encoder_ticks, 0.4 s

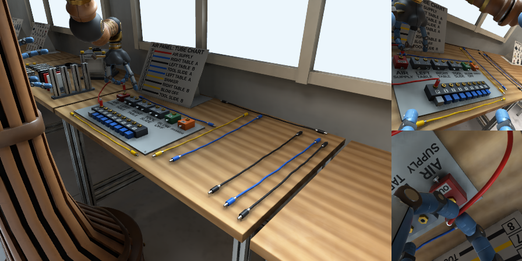R joints -59 26 10 65 -5 -90 40, 474 271 93, 0 0 -100, 99 16 0, 0, tips 0 -9 164, 116 0 177, 0 11 164, -115 0 177. L joints 13 -56 33 98 126 -90 33, 123 298 244, 84 -55 2, -19 -26 95, 195, tips 0 110 179, 110 0 179, 0 -109 179, -109 0 179. Torso joints 622. Camera -220 -1006 505, 63 64 -44, 72 -70 0
1379,2344,2166,2783,1995,1022,2508,0,0,-9,164,116,0,177,0,11,164,-115,0,177,2197,1413,2422,3163,3479,1027,2429,195,0,110,179,110,0,179,0,-109,179,-109,0,179,622

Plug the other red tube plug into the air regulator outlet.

1379,2345,2165,2778,1995,1026,2509,0,0,3,154,116,0,177,0,-10,148,-116,0,177,2197,1413,2422,3163,3479,1027,2429,195,0,110,179,110,0,179,0,-110,179,-110,0,179,622
